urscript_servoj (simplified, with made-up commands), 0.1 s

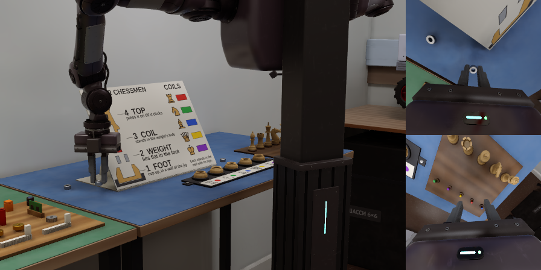R joints 100 66 -122 101 -67 0 64, 439 -359 126, 0 0 -100, 87 -49 0, 50. L joints 77 109 -123 119 -48 -16 58, 200 453 41, 0 0 -100, -56 -83 0, 18. Torso joints 812. Base. Camera -1252 905 429, 87 -46 -18, -46 -89 0
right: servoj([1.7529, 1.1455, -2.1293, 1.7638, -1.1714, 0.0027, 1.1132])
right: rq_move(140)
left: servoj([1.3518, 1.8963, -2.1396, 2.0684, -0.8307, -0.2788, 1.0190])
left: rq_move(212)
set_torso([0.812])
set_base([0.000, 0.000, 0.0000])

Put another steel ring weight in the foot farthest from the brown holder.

right: servoj([1.7520, 1.1431, -2.1291, 1.7610, -1.1710, 0.0040, 1.1130])
left: servoj([1.3279, 1.8602, -2.1416, 2.1985, -0.8403, -0.3751, 1.1477])
left: rq_move(254)
set_base([0.000, 0.000, 0.0002])
